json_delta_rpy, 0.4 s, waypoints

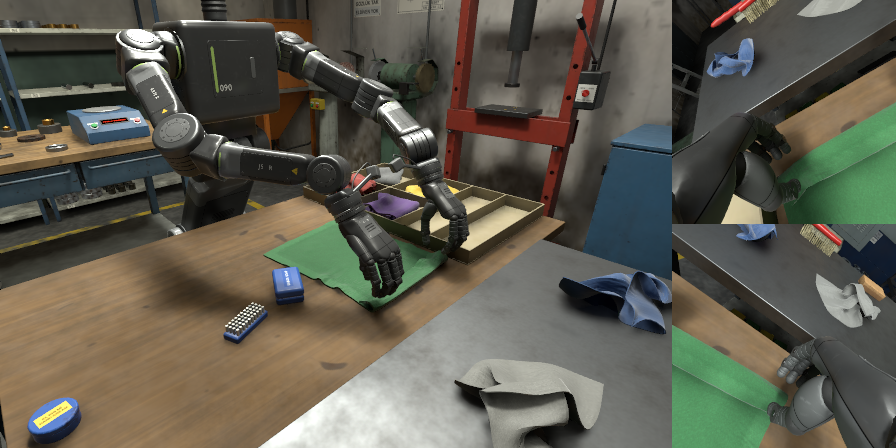R 659 -111 861, -7 10 -99, 100 0 -7, 33, tips 15 23 124, 21 71 125, 4 71 125, -13 72 121, -28 74 109. L 661 94 860, -7 -11 -99, -100 0 7, 34, tips 15 -22 124, 21 -71 125, 4 -71 125, -13 -72 121, -27 -74 109. Base. Camera 1051 -616 1272, -64 64 -42, 71 70 -2

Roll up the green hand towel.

{"right": {"position": {"x": 5.6, "y": 7.9, "z": -18.0}, "rotation": {"roll": 0.0, "pitch": -0.1, "yaw": 7.0}, "thumb": {"thumb_x": 0.2, "thumb_y": 0.4, "thumb_z": 0.0}, "index": {"index_x": 0.0, "index_y": 0.9, "index_z": 0.0}, "middle": {"middle_x": 0.0, "middle_y": -1.0, "middle_z": 0.0}, "ring": {"ring_x": 0.0, "ring_y": -1.0, "ring_z": 0.0}, "little": {"little_x": 0.0, "little_y": -0.6, "little_z": 0.0}}, "left": {"position": {"x": 3.3, "y": -2.2, "z": -17.1}, "rotation": {"roll": 0.2, "pitch": -0.3, "yaw": -6.9}, "grip": 0.36, "thumb": {"thumb_x": 0.0, "thumb_y": -1.0, "thumb_z": 0.0}, "index": {"index_x": 0.0, "index_y": 1.0, "index_z": 0.0}, "middle": {"middle_x": 0.0, "middle_y": 1.0, "middle_z": 0.0}, "ring": {"ring_x": 0.0, "ring_y": 1.0, "ring_z": 0.0}, "little": {"little_x": 0.0, "little_y": 1.0, "little_z": 0.0}}}
